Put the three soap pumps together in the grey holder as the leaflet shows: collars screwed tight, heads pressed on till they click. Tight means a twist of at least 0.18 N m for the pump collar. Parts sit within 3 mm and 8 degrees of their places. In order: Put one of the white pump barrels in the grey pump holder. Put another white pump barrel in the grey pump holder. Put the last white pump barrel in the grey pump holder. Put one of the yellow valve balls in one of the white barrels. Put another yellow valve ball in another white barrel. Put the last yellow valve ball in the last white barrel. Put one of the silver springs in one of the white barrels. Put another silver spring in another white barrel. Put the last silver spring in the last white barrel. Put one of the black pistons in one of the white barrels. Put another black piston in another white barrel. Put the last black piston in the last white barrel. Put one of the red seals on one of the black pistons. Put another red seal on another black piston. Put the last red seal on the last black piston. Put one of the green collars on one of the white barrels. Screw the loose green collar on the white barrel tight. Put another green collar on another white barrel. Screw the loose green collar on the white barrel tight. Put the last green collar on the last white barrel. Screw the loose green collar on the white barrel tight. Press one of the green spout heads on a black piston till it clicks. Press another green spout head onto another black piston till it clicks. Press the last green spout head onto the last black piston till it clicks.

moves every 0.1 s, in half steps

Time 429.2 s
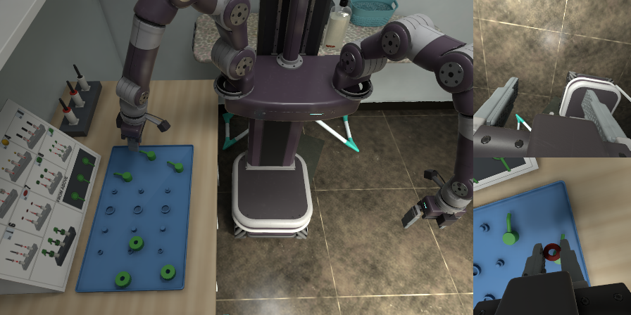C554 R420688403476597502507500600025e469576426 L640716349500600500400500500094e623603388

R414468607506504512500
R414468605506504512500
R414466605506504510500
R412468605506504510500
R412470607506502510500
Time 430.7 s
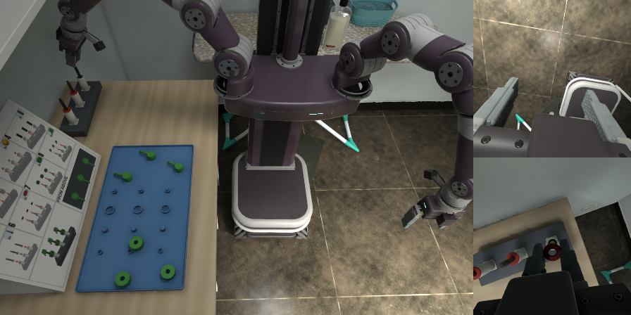C554 R359669475458590511514494599025e445584458 L640716349500600500400500500094e623603388

hold
hold
R500510504
R500518506
R502516504
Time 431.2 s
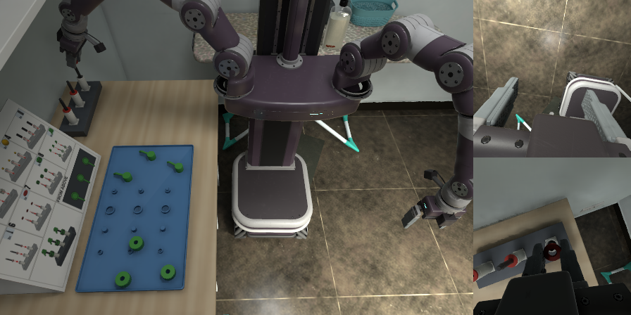C554 R359671476458590511514494599025e444585458 L640716349500600500400500500094e623603388

R502512502
R500508502
R498504502
R498504502
R498504504
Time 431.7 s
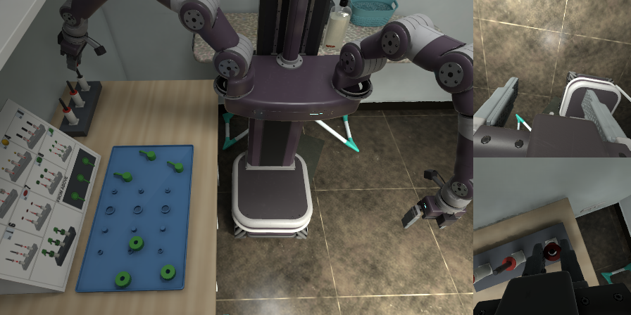C554 R358674476458590511514494599025e443587458 L640716349500600500400500500094e623603388

R500504504
R502504502
R506504502
R510506502
R508508502500500498500
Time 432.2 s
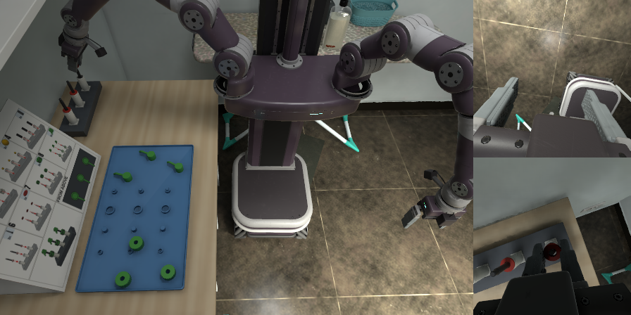C554 R359675476458590511514494599025e443587458 L640716349500600500400500500094e623603388

R504508502500500494500
R500510502498500484500
R500512502496500474500
R502520502496500474500
R502532502496500478500
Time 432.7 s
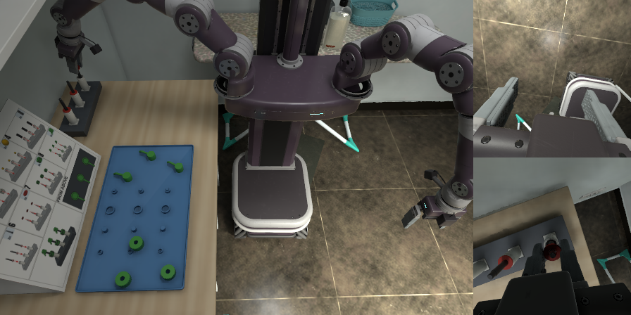C554 R359678476473596510513494599025e437593459 L640716349500600500400500500094e623603388

R500528502496500482500
R504524502498500484500
R506518502
R504512502500500498500
R504506502
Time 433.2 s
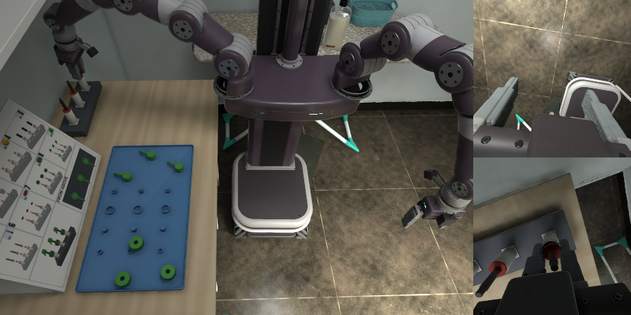C554 R359684476484598508512494599025e432601460 L640716349500600500400500500094e623603388

hold
hold
hold
R502500502500500500517
hold
hold
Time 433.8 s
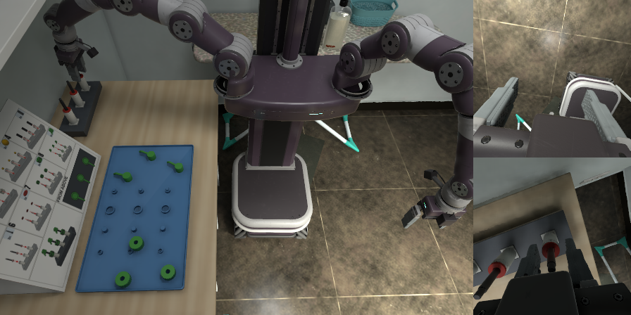C554 R359685476484598508512493599042e432601460 L640716349500600500400500500094e623603388

hold
hold
hold
R522494488500498500500
R544490471498496500505
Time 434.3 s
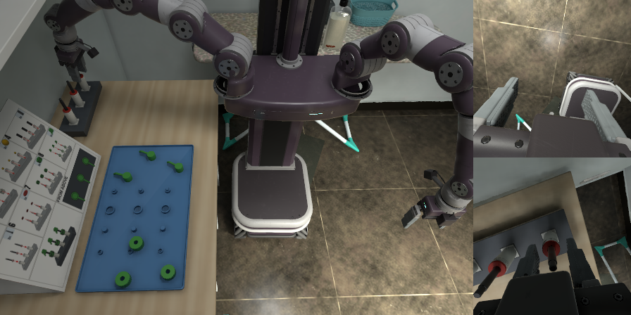C554 R360684475484598508512493599042e433599459 L639716349500600500400500500094e623603388

R563486445498490500500
R577488423498484500500
R582498405498480500500
R580508395498478498500
R576512391498474498500
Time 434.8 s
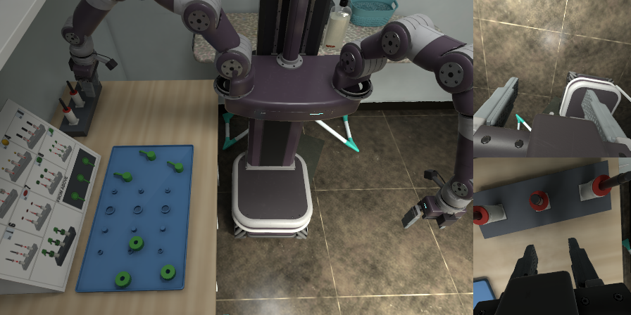C554 R377683455482598506499494600047e446584449 L640716349500600500400500500094e623603388

R572512389498472498504
R570512385496470498500
R570512385496470498504
R568512385496470498500
R566512383496468498500
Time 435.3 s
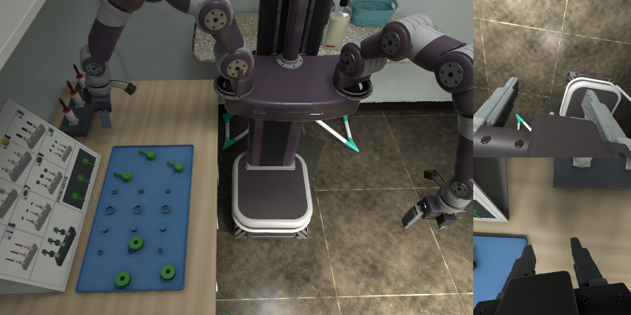C554 R397687421482598499470495595052e455579435 L640716349500600500400500500094e623603388

R564512381496466498500
R562514381496466498500
R560514383496466498500
R558512381496466498500
R558510379496468498500
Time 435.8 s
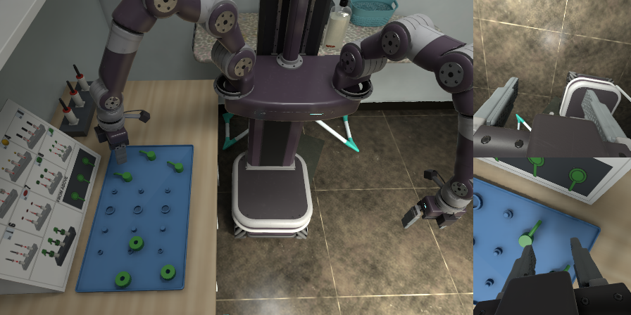C554 R413690388484598493442497581052e461580419 L640716349500600500400500500094e623603388

R556510377496468498500
R554510377496468498500
R552510377496470498500
R548510375496472498500
R544510375496472498500
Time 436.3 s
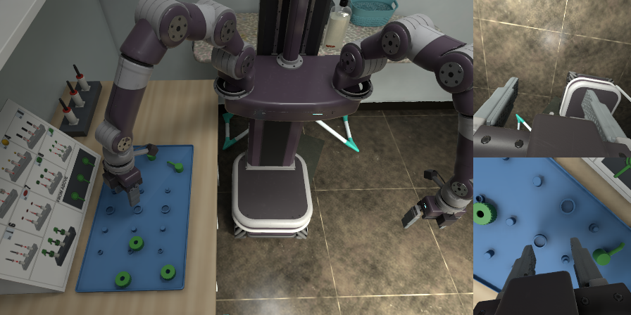C554 R426693354489599488422499562052e465588402 L640716349500600500400500500094e623603388

R540510383498476498500
R536510393498480500500
R529508418496484500500
R521504446496490500500
R510500474
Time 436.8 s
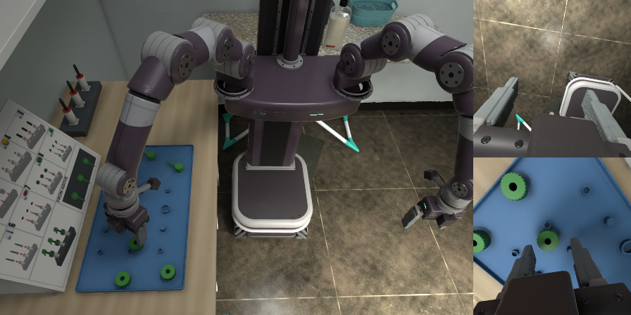C554 R434696329492599486413500549052e468599388 L640716349500600500400500500094e622603388

R504498494498498500500
hold
R502500502
R502502502
R502516502
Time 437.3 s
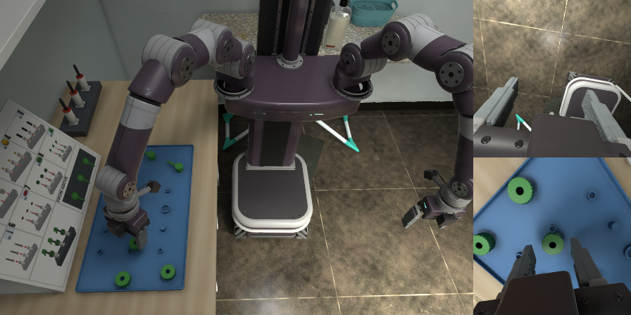C554 R434696327492599485412500548052e468599388 L640716349500600500400500500094e623603388

R504532502
R504532502
R502522504
R502514504
R502512504
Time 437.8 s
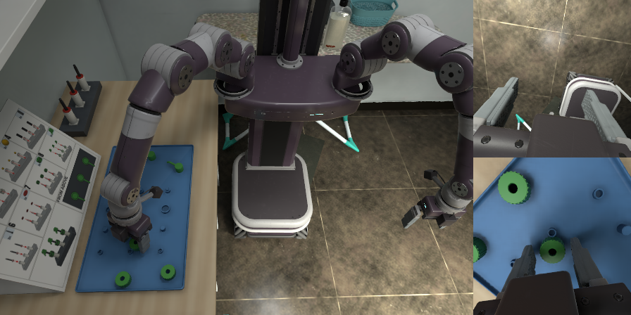C554 R434703327492599485412500548052e467603386 L640716349500600500400500500094e623603388

R502508502
R502504502
hold
hold
R504498502500500500476
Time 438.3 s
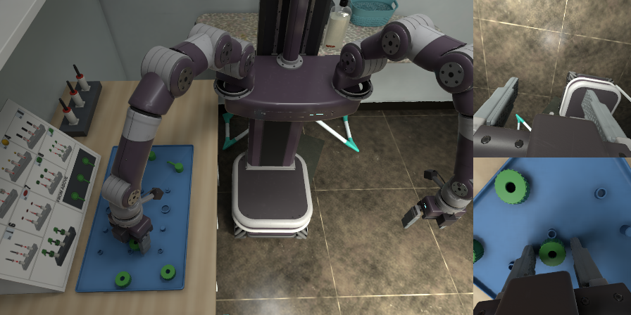C554 R434705327492599485412500548052e466604385 L640716349500600500400500500094e623603388

hold
hold
hold
hold
R502498504498500500493
R502498504498500500504
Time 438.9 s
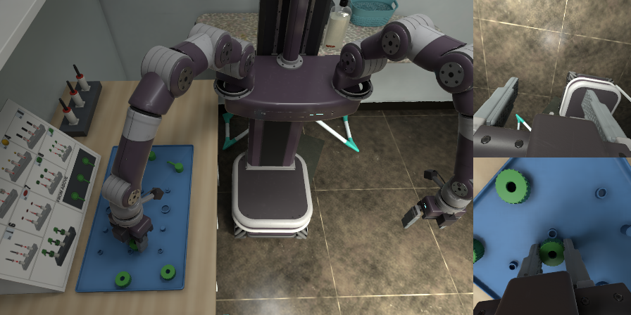C554 R434705327492598484412501548034e466604386 L640716349500600500400500500094e623603388

hold
hold
R502500502
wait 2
R502486504
R500474506
R494468516
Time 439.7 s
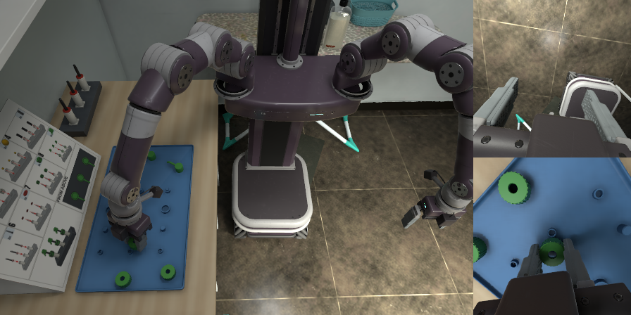C554 R434702327492598484412501548034e467602387 L640716349500600500400500500094e623603388

R485464532500502502500
R467460557498506502500
R449460579498508502500
R438460595496510502500
R434462603496512504500
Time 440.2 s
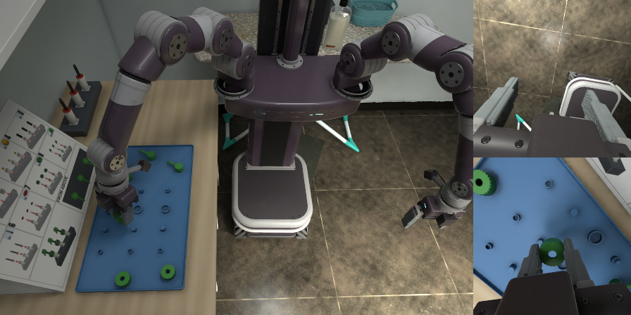C554 R423692344489598481415501552034e463591399 L640716349500600500400500500094e623603388

R434462605496514506500
R434464605496514504500
R430466605494514504500
R428466605494516506500
R428466605494516508500
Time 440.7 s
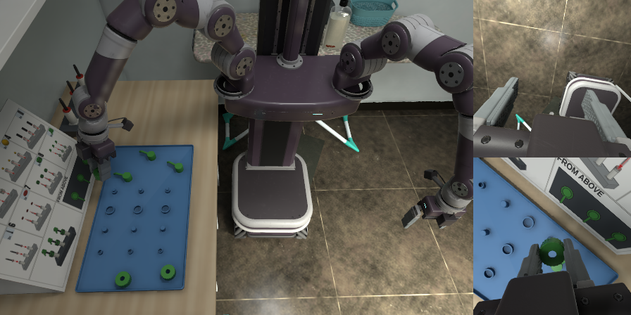C554 R404682372483596477423501563034e459582418 L640716349500600500400500500094e623603388

R430466605494516508500
R430468605496516506500
R428468603496516506500
R426468605494516508500
R426470607496514508500
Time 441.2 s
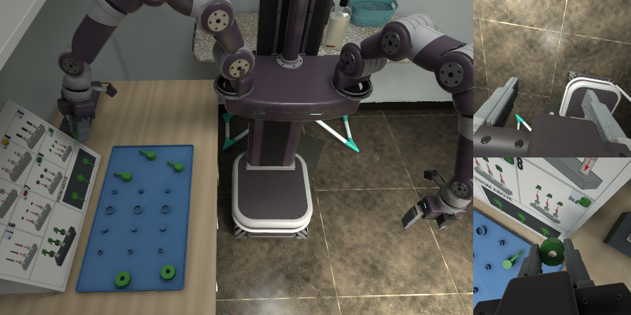C554 R387674397475593475431501573034e455579433 L640716349500600500400500500094e623603388

R426474609496514508500
R426476607496514508500
R428482601496512506500
R434486591498510506500
R451492569
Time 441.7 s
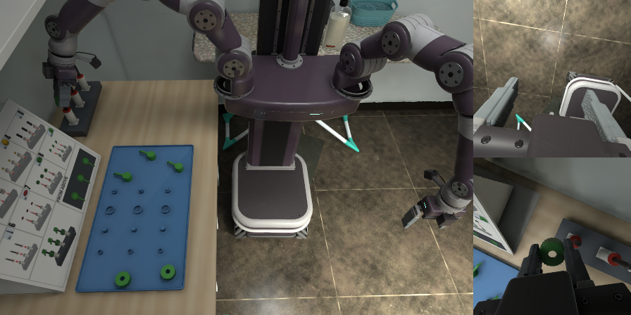C554 R365668427466590474441501580034e448583445 L640716349500600500400500500094e623603388

R467496545500504504500
R484498524
hold
hold
hold
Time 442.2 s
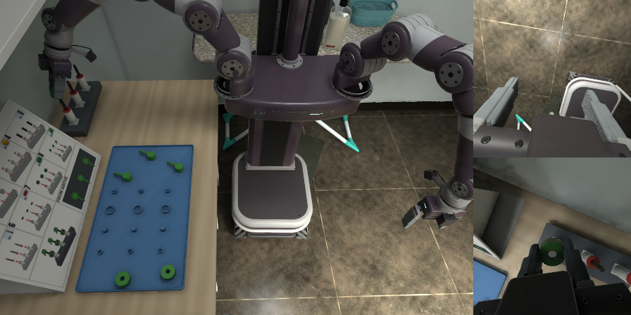C554 R361667433464590475442500582034e445585448 L640716349500600500400500500094e623603388

R504512502
R504524502500500498500
R502526502
R502522502
R504516502
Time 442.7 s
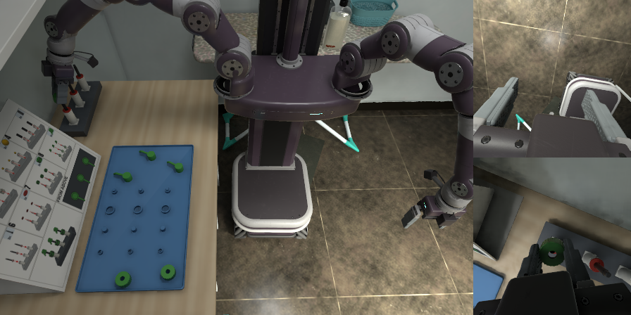C554 R361673433465590475442500582034e443587448 L640716349500600500400500500094e623603388

R504510502
R500506500
R498506500
R498504500
R500504500
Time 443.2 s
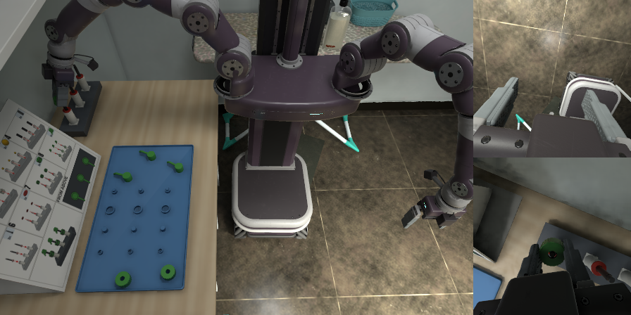C554 R360675432465590475442500582034e442588447 L640716349500600500400500500094e623603388

R502504500
R504504502
R506504506
R508504506
R508506504
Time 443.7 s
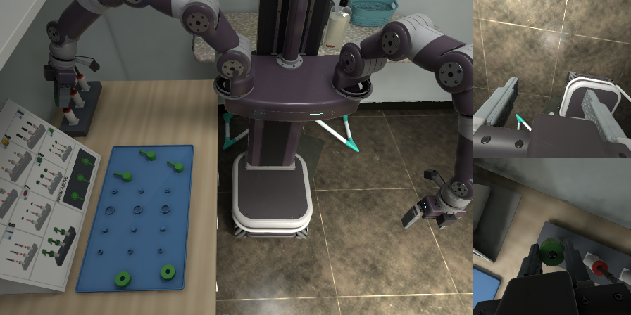C554 R360676432465590475442500582034e442589448 L640716349500600500400500500094e623603388

R504510504504500496500
R502512502508500488500
R504512502512500484500
R504512504508500490500
R504512504
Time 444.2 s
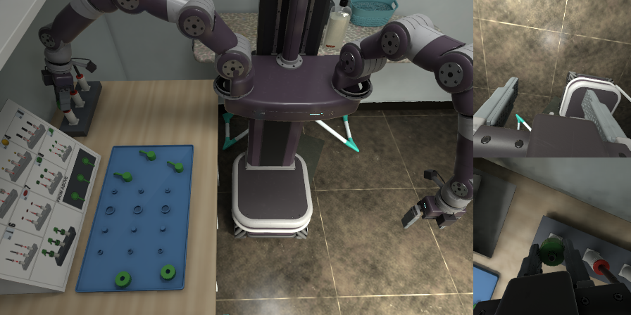C554 R361680433473594481442500582034e439592446 L640716349500600500400500500094e623603388

R506512504
R506512504498500502500
R504508502
R504506502
R502506502
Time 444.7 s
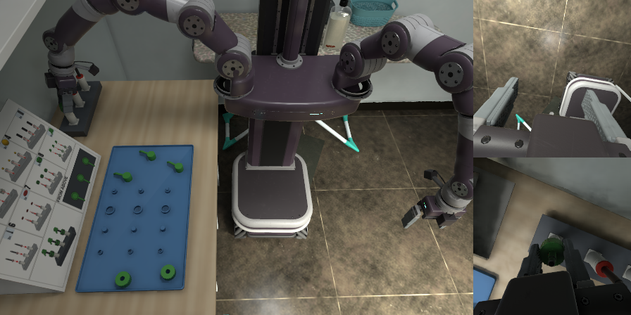C554 R361682433473594480442500582034e438592446 L640716349500600500400500500094e623603388

R500506502
R500504500504500496500
R500504500506500490500
R502504500508500488500
R502504500510500486500
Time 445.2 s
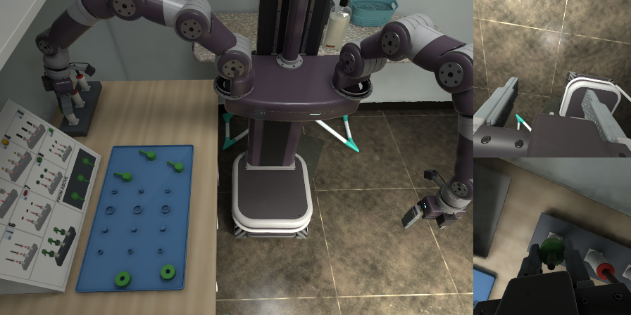C554 R361684432480597485442500581034e436595445 L640716349500600500400500500094e623603388

R502502502510500488500
R502504502508500490500
R502502502504500494500
hold
hold
R504502502500500500514
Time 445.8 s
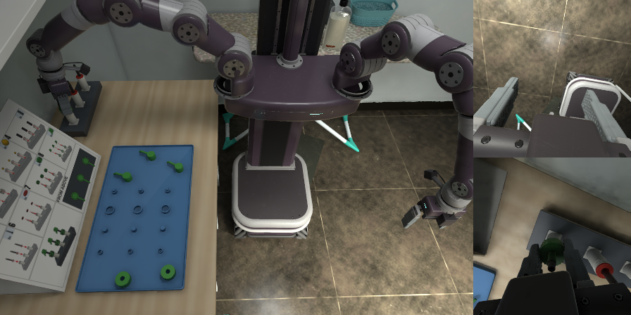C554 R360684432486599490442500582034e433599443 L640716349500600500400500500094e623603388

R504502502500500500512
hold
hold
hold
hold
R502500502496474504500
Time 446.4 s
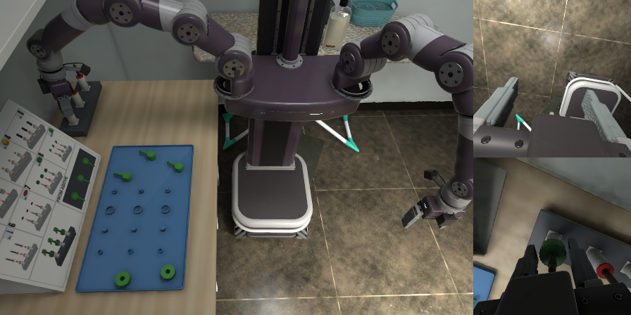C554 R361685432486598489440500580046e433599443 L640716349500600500400500500094e623603388

R502500502492446510500
R502498504488436510500
R504498502488440508482
R502498502492464506500
R504498502498488502500
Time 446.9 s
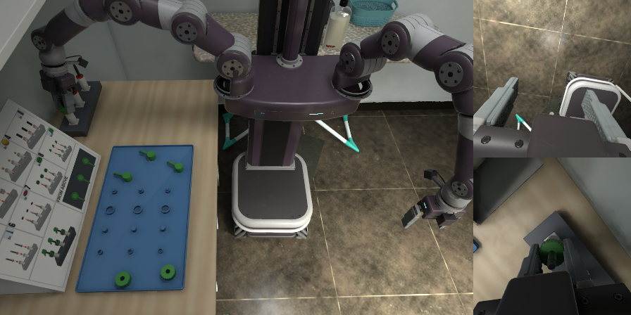C554 R360685432488596475411500545033e432600447 L640716349500600500400500500094e623603388

R502498502
R502500502500504500500
R502500502500522502494
R502500502500546502500
R502500502500564500500
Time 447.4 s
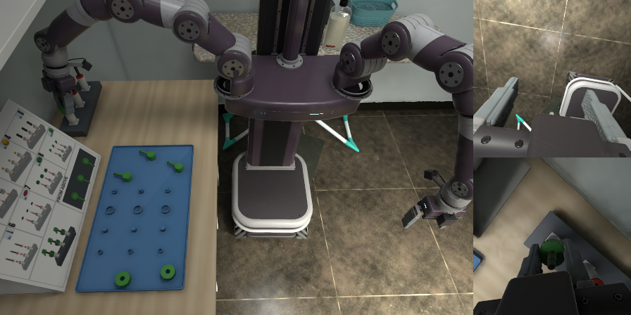C554 R361685432483596478420500560034e433598447 L640716349500600500400500500094e623603388

R502500502500576500500
R502500502498582500500
R502498504498582500500
R502498504500582500500
R502500502500582500500
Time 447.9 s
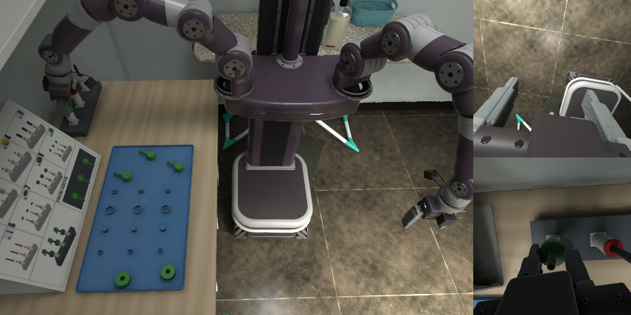C554 R360685433473596496483500599034e437594441 L640716349500600500400500500094e623603388

R502500502498582500500
R502498502498582500500
R502498502498582502500
R502500502500580502500
R502500502500570502500
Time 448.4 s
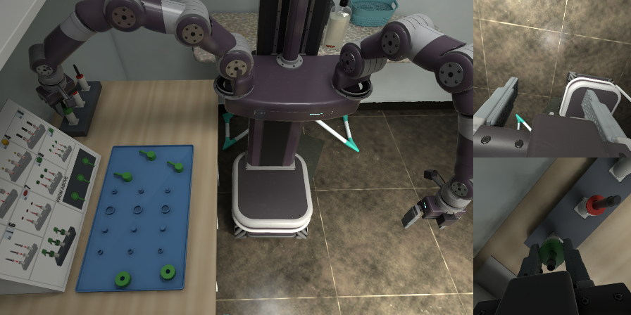C554 R360685433479596518562499578034e435597435 L640716349500600500400500500094e623603388

R502500502498556502514
R502498502498532502512
hold
hold
R504500502500496500500
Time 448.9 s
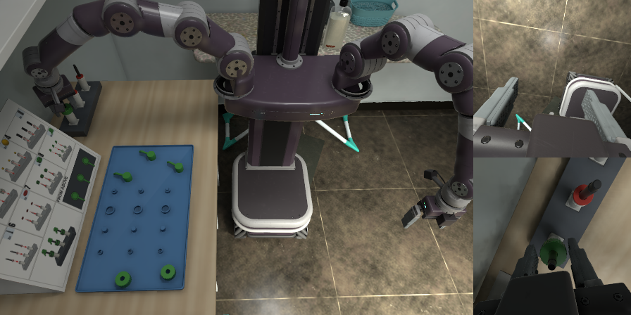C554 R360685433482596521577500564046e434600434 L640716349500600500400500500094e623603388

R502500502500474500500
R502500502498446500500
R502498502498424500500
R504498502500410500500
R504498502500404502500
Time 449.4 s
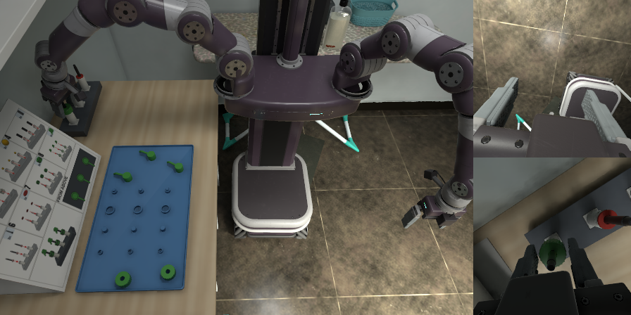C554 R360685433473596506523500597046e436595437 L640716349500600500400500500094e623603388

R502498502498402500500
R502498500500402500500
R502500500500402500500
R504500502500402500500
R502500502498402500500
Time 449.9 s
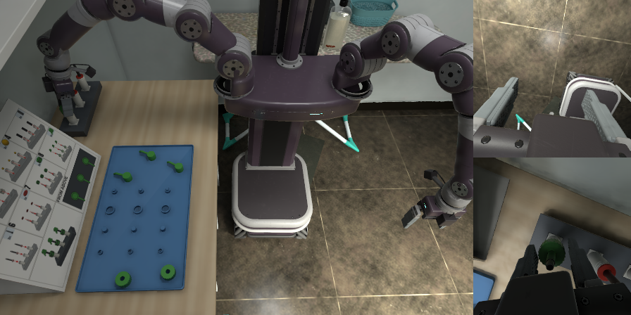C554 R360685433478596485443500582046e435596445 L640716349500600500400500500094e623603388

R502500500498414500500
R504500502500434502482
R504498502500464502500
R504498502500488500500
hold
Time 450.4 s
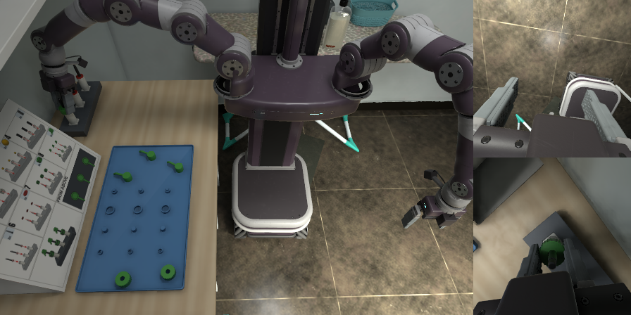C554 R360685432488596475410500544034e432600447 L640716349500600500400500500094e623603388

R504500502500504500500
R504500502500524500492
R504500502500546500500
R502500502500564500500
R502500502500576498500
